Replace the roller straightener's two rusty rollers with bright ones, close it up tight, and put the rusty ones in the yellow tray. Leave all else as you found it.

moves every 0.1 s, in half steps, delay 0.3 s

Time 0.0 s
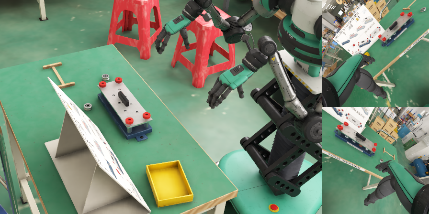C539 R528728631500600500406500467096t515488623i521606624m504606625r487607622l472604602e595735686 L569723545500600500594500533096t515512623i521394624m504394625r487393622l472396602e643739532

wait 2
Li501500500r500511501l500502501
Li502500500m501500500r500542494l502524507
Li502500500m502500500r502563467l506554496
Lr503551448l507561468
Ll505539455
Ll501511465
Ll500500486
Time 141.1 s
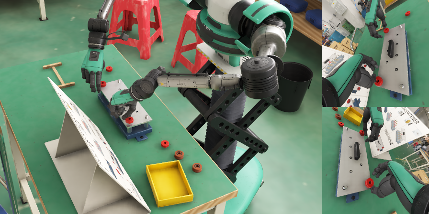C539 R459747591500600500488500401034t509523623i524572625m506572625r490540566l479539560e480683695 L484745543499600500589501454011t511454617i524428626m506427625r490460566l478461560e581671502

R466498466t505512500 L492512535t504533502
R450500493t499515499 L517514538t502528501
R457498523t493511499 L542514525t501525500
R479498545t490502499 L552510501t499522500
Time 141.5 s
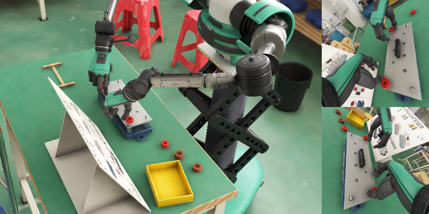C539 R463747583501600500488501401044t520513625i524572625m506572625r490540566l479539560e478684688 L478745544499600500589501455032t522475624i524428626m506427625r490460566l478461560e574671504

R512500547t492496501e512490542 L540502476t493504500
R537502535500500500500t495490502 L516502459t492485500
R548502507t501487503 L486500463t492481500
R548500479t509486503 L464500478t495484500e473502508
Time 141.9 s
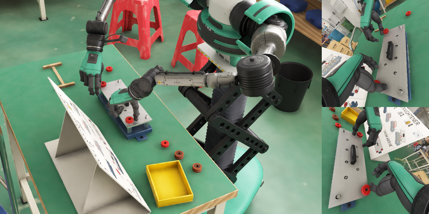C539 R456746587500600500488500401023t514534622i524572625m506572625r490540566l479539560e479683692 L486747546500600500589500455057t524500624i524428626m506427625r490460566l478461560e581671502

R524500456t514494502 L458498503e456496515
R493498449t514504501 L463496525t499491499
R464500467t508510499 L484496543t502490499
R448500494t501513499 L511498550t506489499
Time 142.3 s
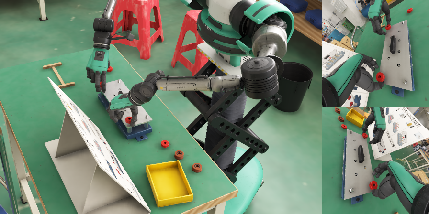C539 R464746588500600500488500401045t508512625i524572625m506572625r490540566l479539560e479683692 L482747540500600500589500455044t514486625i524428626m506427625r490460566l478461560e577671503

R457498527t495512499 L533498536t510492500
R474498549t489509500 L547502512t512500501
R507504551t490497501 L539504479t508506501
R530508538t487486503 L520504458t503510502
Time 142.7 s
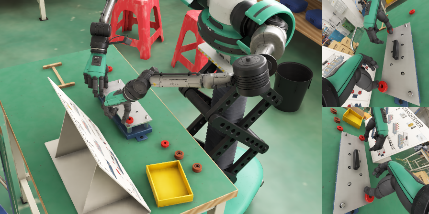C539 R458746582501600500488500401036t530521624i524572625m506572625r490540566l479539560e478683688 L480746547499600500589501454028t509471623i524428626m506427625r490460566l478461560e575670504

R538506511t485476506 L489502455t498511502e504502499
R538508487t488469506 L464500467t493510502
R516512468t492467506e489496470 L450502493t491505501
R490516463t499468504e487500460 L455504522t491496500
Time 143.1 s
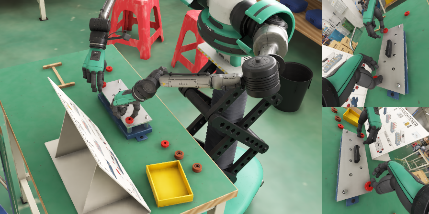C539 R460745589499600499488499401013t518544618i524572625m506572625r490540566l479539560e480683694 L487746543500600500589500455031t527474624i524428626m506427625r490460566l478461560e581670502

R467518481t504473503e492508469 L479502545t491487499
R453516505t505479501e498508490 L507498551t497481499
R460512535t502483501 L530496540t505479499
R477508556t496485500 L544498520t515480500
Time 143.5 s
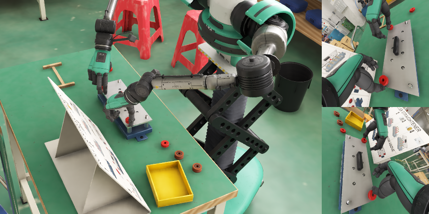C539 R463745581500600500489500401037t509520624i524572625m506572625r490540566l479539560e478683687 L479747542500600500589500455052t511495625i524428626m506427625r490460566l478461560e574671504

R503510559t489483500 L540498498t521483500
R523508555t486474501 L526496484t523486500
R521508550t484466502 L516496485t523487499
R508506544t488457503 L514494497t518490499i500501500e514494497
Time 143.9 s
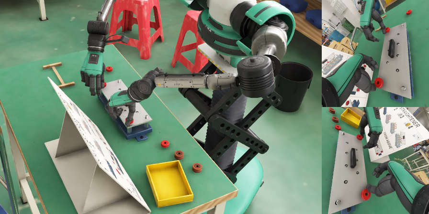C539 R458745584500600500488500401026t526532623i524572625m506572625r490540566l479539560e479683691 L485747544499600500589501454040t498481622i523425626m506427625r490460566l478461560e580670502

Rt491449503 L510494505t513494499
Rt493443503 L505496509t507497499
Rt495442504 Lt501500500
R497516531t496447502 Lt495505502
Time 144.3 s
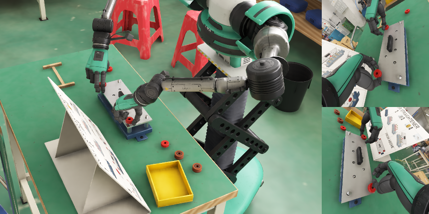C539 R462746588500600498489498401010t514547618i524572625m506572625r490540566l479539560e480683695 L489747540500600501589500455029t522471623i524428626m506427625r490460566l478461560e584670501

Rt502490500 Lt490508502
Rt505521502 Lt491508502
Rt505528502 Lt494505501
Rt503520500
